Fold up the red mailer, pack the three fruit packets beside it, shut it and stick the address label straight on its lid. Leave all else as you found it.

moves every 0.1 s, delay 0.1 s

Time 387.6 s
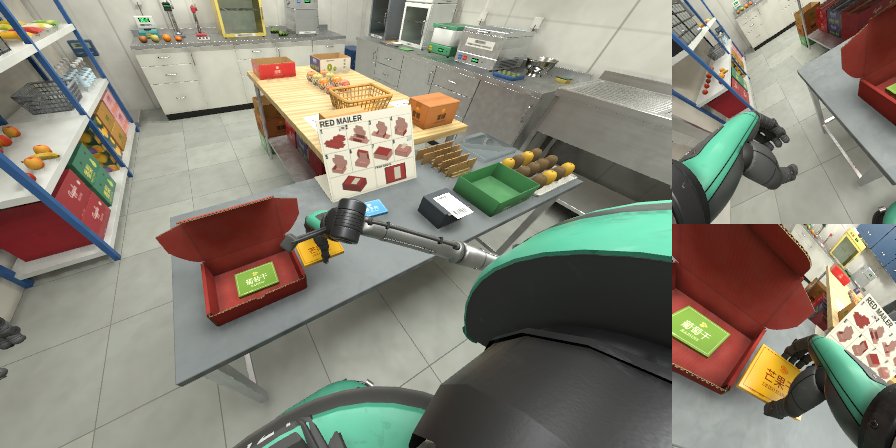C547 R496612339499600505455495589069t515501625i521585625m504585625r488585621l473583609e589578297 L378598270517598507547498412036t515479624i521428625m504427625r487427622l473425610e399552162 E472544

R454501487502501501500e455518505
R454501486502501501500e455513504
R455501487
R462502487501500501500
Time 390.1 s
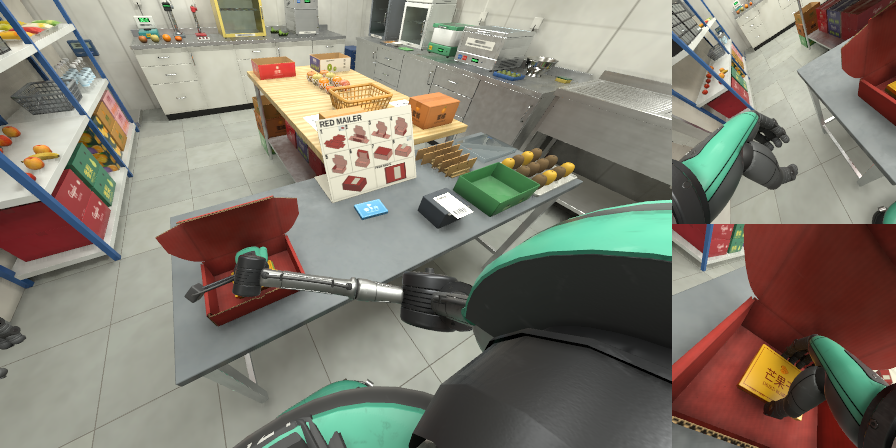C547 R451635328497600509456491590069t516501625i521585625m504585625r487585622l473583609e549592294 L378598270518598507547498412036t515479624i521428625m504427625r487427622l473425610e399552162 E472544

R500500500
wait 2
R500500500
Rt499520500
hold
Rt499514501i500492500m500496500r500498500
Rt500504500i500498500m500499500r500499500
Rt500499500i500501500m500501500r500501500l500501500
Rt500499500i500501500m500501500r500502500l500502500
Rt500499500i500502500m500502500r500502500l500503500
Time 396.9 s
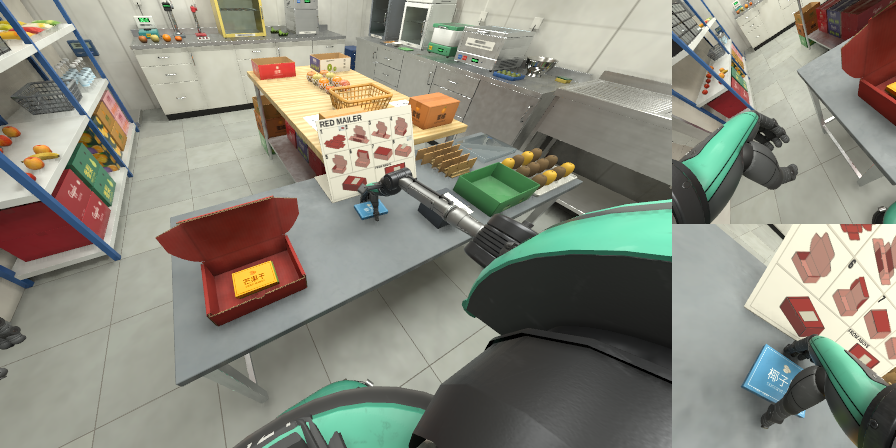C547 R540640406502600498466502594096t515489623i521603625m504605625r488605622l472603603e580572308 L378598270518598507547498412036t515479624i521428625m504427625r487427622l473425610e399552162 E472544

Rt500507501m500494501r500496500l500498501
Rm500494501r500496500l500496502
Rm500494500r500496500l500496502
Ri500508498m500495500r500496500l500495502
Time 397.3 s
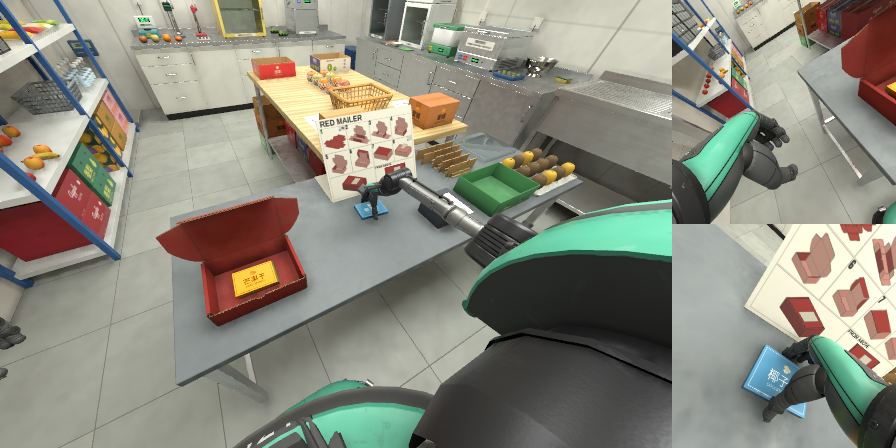C547 R540640406502600498466502594088t515495624i521596627m504600625r488599622l473597606e580572308 L378598270518598507547498412036t515479624i521428625m504427625r487427622l473425610e399552162 E472544

Rm500495500r500496500l500495502
Rm500494500r500496500l500497501
Rt500500499i500503499r500496500l500496502
Rt500503500m500494501r500496500l500492501
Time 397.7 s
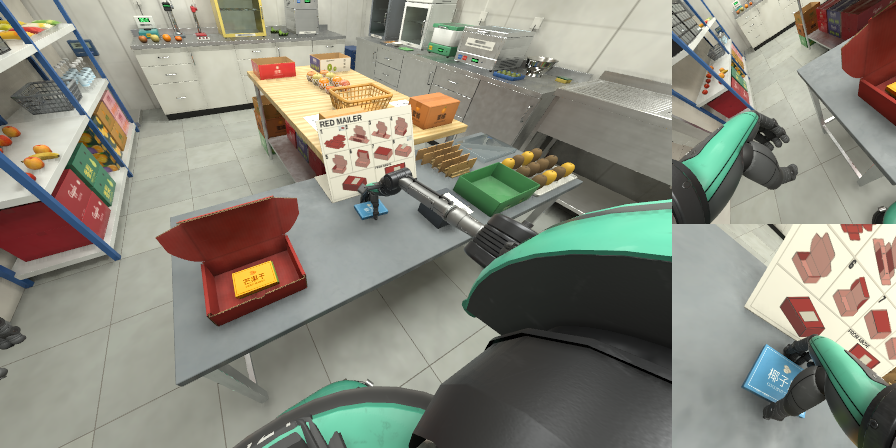C547 R540640406502600498466503594087t515497625i521603625m504595625r488594622l473592608e580572308 L378598270518598507547498412036t515479624i521428625m504427625r487427622l473425610e399552162 E472544

Rt500504500m500494501r500495500l500492501
Rt500504500r500495500
Rt500503500m500495500r500495500l500495500
Rt500503500m500495500r500495500l500495500
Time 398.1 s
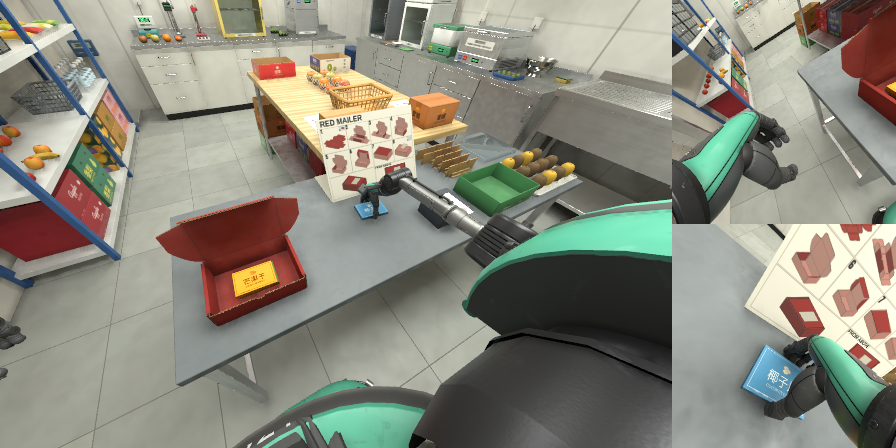C547 R540640406502600498466502594081t515501625i521603625m504591625r488589622l473584609e580572308 L378598270518598507547498412036t515479624i521428625m504427625r487427622l473425610e399552162 E472544

Rt500499500m500495500r500501500l500495500
Rm500495500l500495500
Rt500504500i500499500m500499500r500503500l500506501
Rt500513500i500496501m500498500l500515499
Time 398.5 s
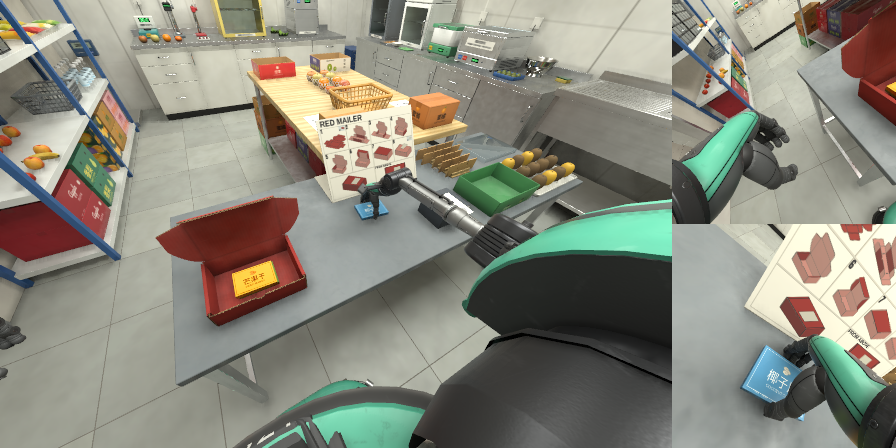C547 R540640406502600498466503594081t515499624i521602625m504588625r488589622l473577609e580572308 L378598270518598507547498412036t515479624i521428625m504427625r487427622l473425610e399552162 E472544

Rt501521500i500492502m500496500
Rt500521500m500494500r500498500
Rt500519499i500496501m500489499l500501500
Rt499517499m501487499r500497500l500499500
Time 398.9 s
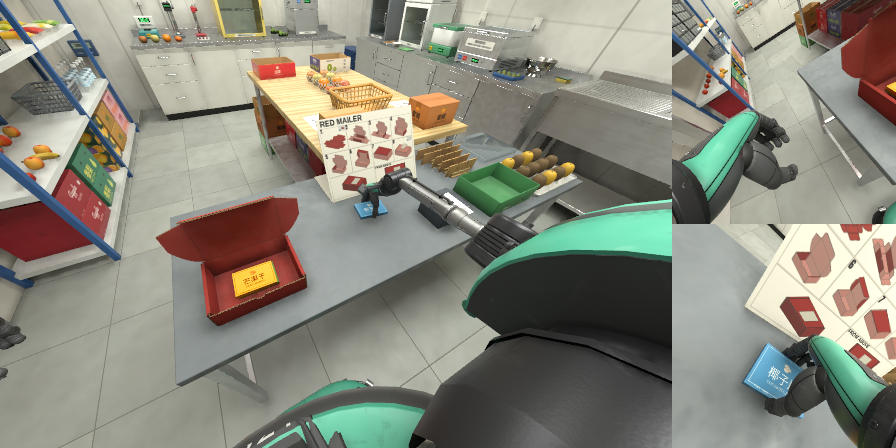C547 R540640406502600498466503594071t516507625i521595627m504591625r488591622l472592608e580572308 L378598270518598507547498412036t515479624i521428625m504427625r487427622l473425610e399552163 E472544

R501500500r500496500
R501491500t498517499
R500481499e511492501
R497473493
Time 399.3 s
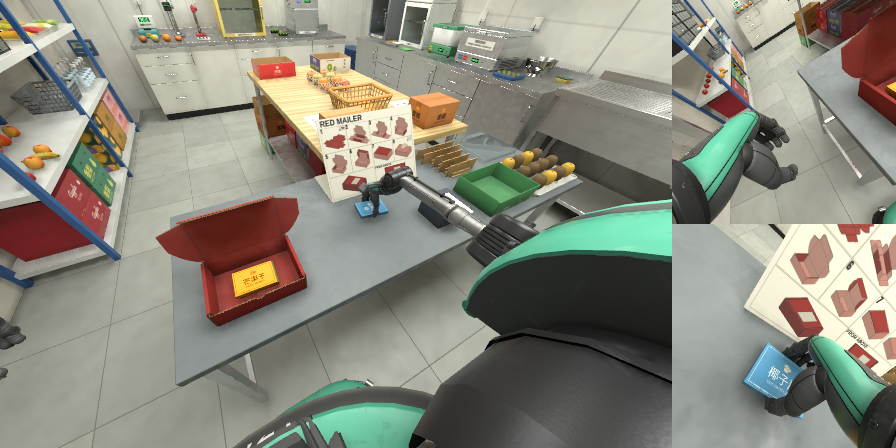C547 R540637405502600498466503594071t516507625i521594628m504590625r487590622l472591608e580572308 L378598270518598507547498412036t515479624i521428625m504427625r487427622l473425610e399552162 E472544

R495471487501500501500
R494471484
R492473481500499500500
R485477473500498500500
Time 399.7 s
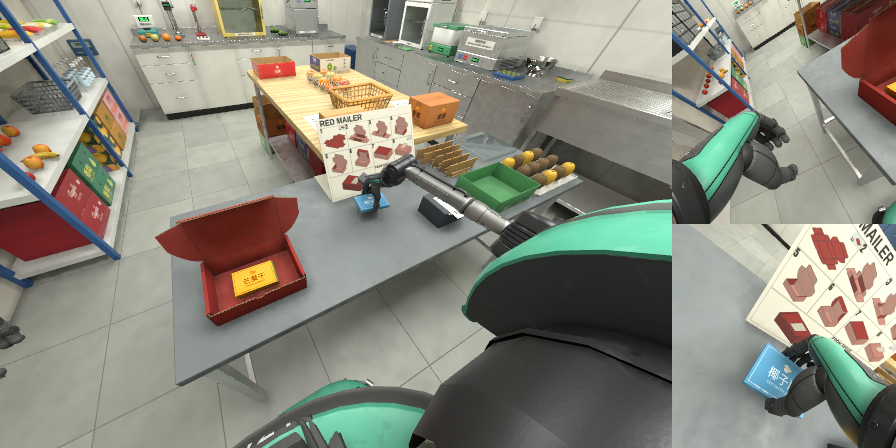C547 R538627401502600499466501594071t516507625i521594628m504590625r487590622l472591608e589568306 L378598270518598507547498411036t515479624i521428625m504427625r487427622l473425610e399552162 E472544

R478482464501498501500
R475485458501499501500t497517499i500499500
R474486456501499501500
R474486457501498501500
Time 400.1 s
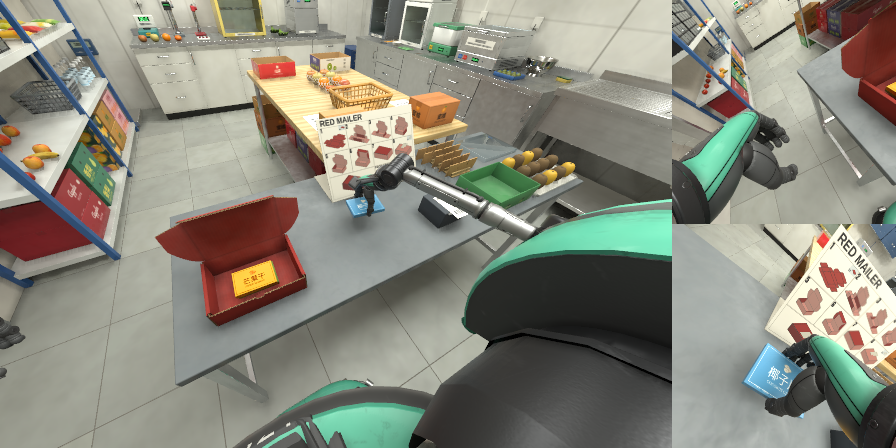C547 R530619387502600501464500593070t516507625i521594628m504590625r487590622l472591608e597565302 L378598270518598507547498411036t515479624i521428625m504427625r487427622l473425610e399552162 E472544

R473487459501498501500
R472490462
R470494464501499501500
R469497464501498501500i500501500
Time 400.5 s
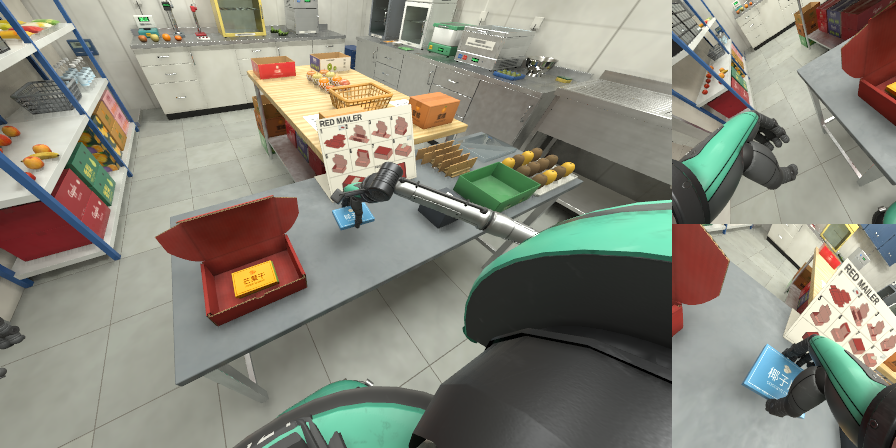C547 R519614369500600503462497593070t515506625i521593628m504590625r487590622l472591608e600565299 L378598270518598507547498411036t515479624i521428625m504427625r487427622l473425610e399552162 E472544

R469497465501498501500
R470497465
R469496466501498501500
R465497470i500497500e477517502
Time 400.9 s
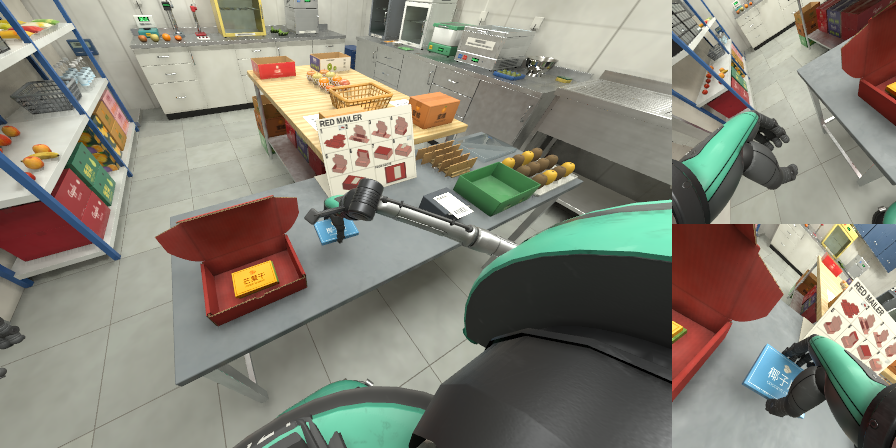C547 R504612352499600505460495592071t515506625i521594628m504590625r487590622l472591608e596571297 L378598270518598507547498411036t515479624i521428625m504427625r487427622l473425610e399552162 E472544

R461499475501499500500e470519504
R459500478501499500500e465520504
R459501478501499500500e464520502
R460501478501498501500e464518501
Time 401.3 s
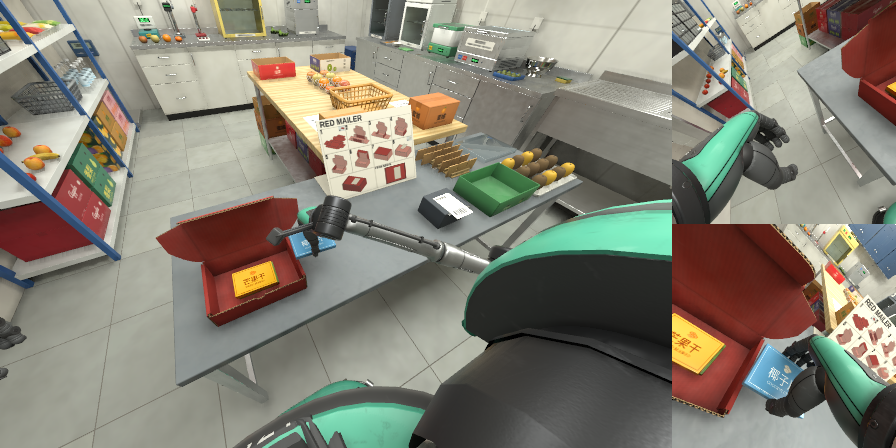C547 R488612342498600507459493591070t515506625i521592627m504590625r487590622l472591608e584580299 L378598270517598507547498412036t515479624i521428625m504427625r487427622l473425610e399552162 E472544

R460500477e464516500
R460500477501499501500e462513499
R461499478502499501500e463510498
R466502482e468508498
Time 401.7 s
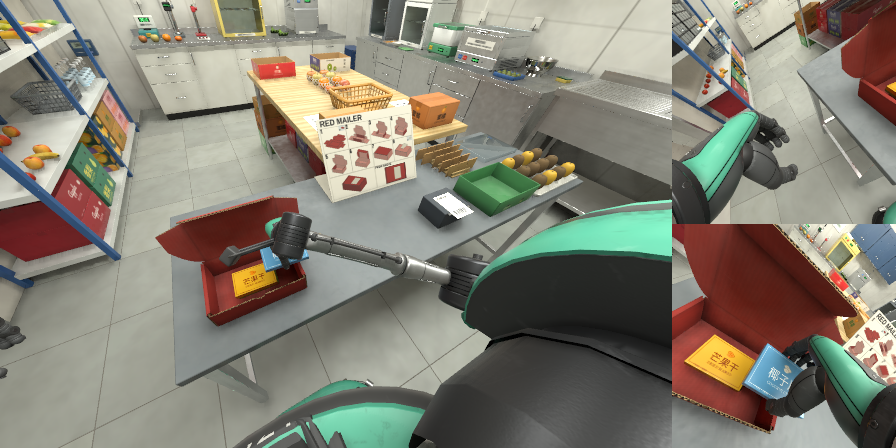C547 R471613332497600508457491590070t515506625i521592627m504590625r487590622l472591608e568587298 L378598270518598507547498412036t515479624i521428625m504427625r487427622l473425610e399552162 E472544

R472504486
R474504489
R477504491
R485502494
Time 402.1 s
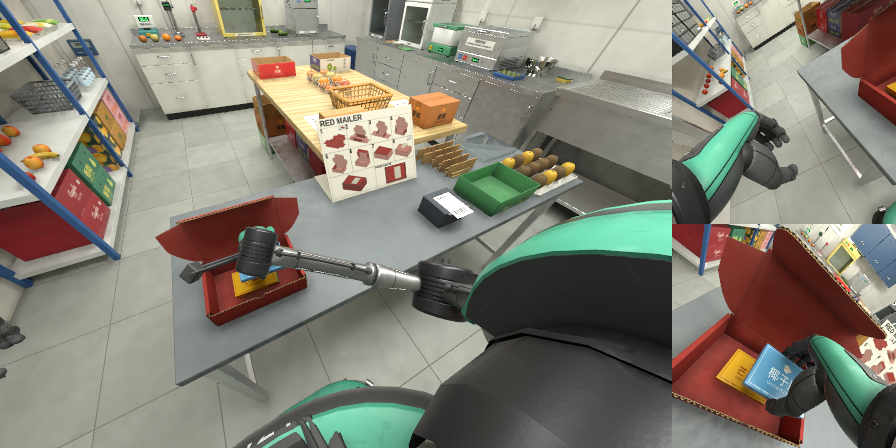C547 R460614327497600509457490590070t515506625i521592627m504590625r487590622l472591608e555589297 L378598270518598507547498412036t515479624i521428625m504427625r487427622l473425610e399552162 E472544

R495500498
hold
hold
hold
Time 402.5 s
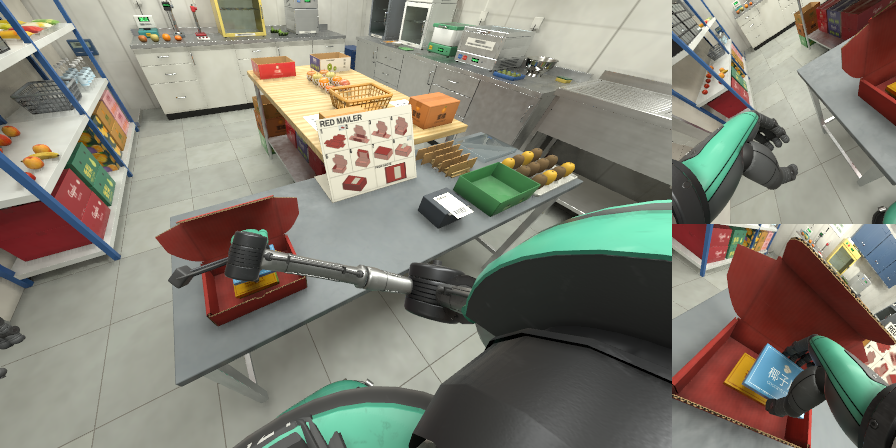C547 R456614325497600509457490590070t515506625i521592627m504590625r487590622l472591608e551590297 L378598270518598507547498411036t515479624i521428625m504427625r487427622l473425610e399552162 E472544

hold
R493512502
R487525505
R488529507
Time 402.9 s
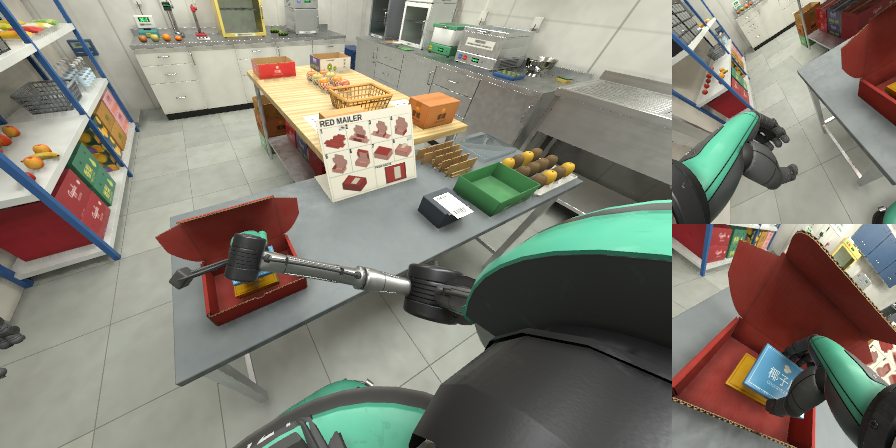C547 R454618326497600509457491590070t515506625i521592627m504590625r487590622l472591608e551590296 L378598270518598507547498412036t515479624i521428625m504427625r487427622l473425610e399552162 E472544

R493527507
R497526505
R499523501e501501498
R500514500
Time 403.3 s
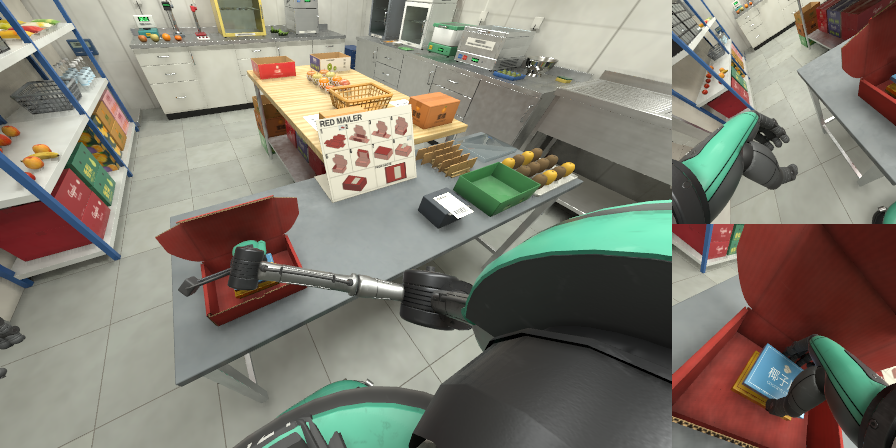C547 R451630328497600509457491590070t515506625i521592627m504590625r487590622l472591608e549591294 L378598270518598507547498412036t515479624i521428625m504427625r487427622l473425610e399552162 E472544

hold
R501502500
hold
R500500500
hold
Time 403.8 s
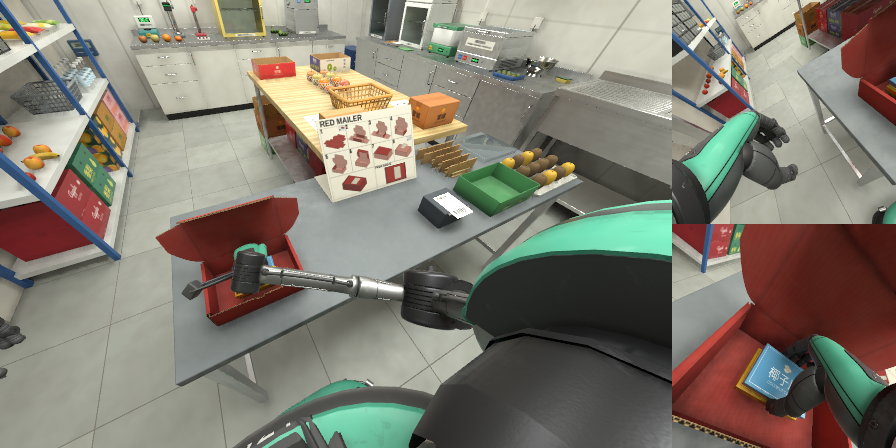C547 R451632328497600509457491590070t515506625i521592627m504590625r487590622l472591608e549591294 L378598270518598507547498412036t515479624i521428625m504427625r487427622l473425610e399552162 E472544

hold
hold
R500500500
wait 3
Rt499516499m500488499r501497500l500498501
Rt499508500i500499500m500494500r500498500l500500501
Rt500499500i500501500m501500500r499500500
Rm500501500r500501500l500502499
